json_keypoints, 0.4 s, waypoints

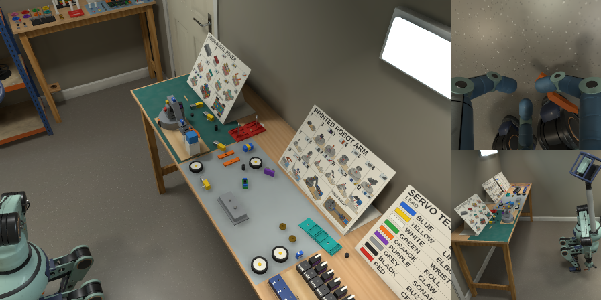R -162 139 105, -21 -23 -95, 94 23 -27, 26, tips 0 -21 132, 18 11 133, -18 11 133. Base. Camera 358 -1071 2008, 34 63 -70, 88 -48 -1
{"arm": {"points": [-136.4, 167.1, 218.9, -183.6, 134.1, 111.1, -140.3, 144.7, 98.8], "thumb": [0.0, -20.9, 132.2], "index": [18.4, 10.8, 132.5], "middle": [-18.3, 10.5, 132.8]}, "base": [0.0, 0.0, 0.000]}

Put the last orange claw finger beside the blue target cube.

{"arm": {"points": [-132.0, 170.8, 216.9, -179.2, 137.8, 109.1, -135.9, 148.4, 96.8], "thumb": [0.0, -20.1, 132.3], "index": [18.5, 10.9, 132.5], "middle": [-18.3, 10.6, 132.7]}, "base": [0.1, -0.2, 0.000]}
